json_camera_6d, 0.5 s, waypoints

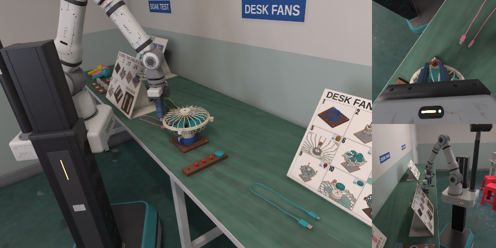R -100 -44 1113, 9 88 47, 23 -47 85, 24. Base. Camera 603, -11 -88 -46
{"arm": {"position": [-0.100, -0.044, 1.113], "rotation": [-0.970, -0.027, 0.243, 0.227, -0.474, 0.851], "gripper": 0.024}, "base": [0.000, 0.000, 0.000]}

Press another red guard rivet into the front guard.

{"arm": {"position": [-0.061, -0.036, 1.039], "rotation": [-0.990, 0.040, 0.136, 0.101, -0.473, 0.875], "gripper": 0.028}, "base": [0.000, 0.000, 0.000]}
